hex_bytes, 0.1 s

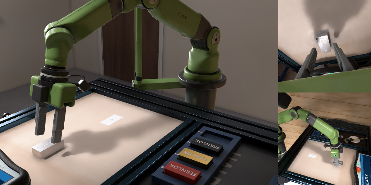R -216 394 662, -16 97 -21, 80 0 -60, 50. Camera 431, 0 39 92, 100 0 0

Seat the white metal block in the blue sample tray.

8037FE84880080080084B
